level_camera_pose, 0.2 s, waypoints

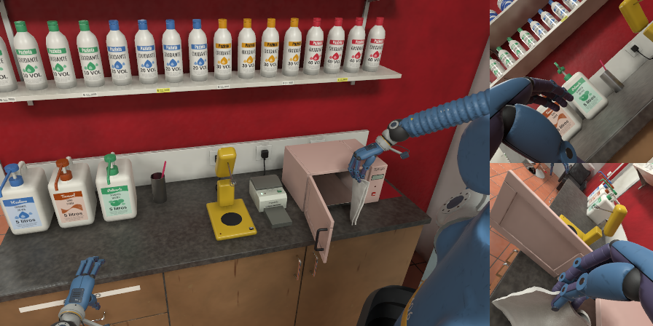R 478 736 1181, -9 100 0, -99 -9 -6, 1, tips 15 29 144, 24 44 144, 6 46 142, -10 42 137. L -440 895 767, -5 65 76, 4 76 -65, 116, tips 15 27 139, 23 -111 142, 6 -111 142, -10 -112 137. Camera 1821, 1 50 87, 100 -3 0
R619684545491600500401491494001t500500500i500500500m500500500r500500500 L390724442495565576504576435116t500500500i500500500m500500500r500500500

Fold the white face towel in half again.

R619684545491600500401491494000t501512499i498492496m500496498r500501500 L390724442496565576504576435116
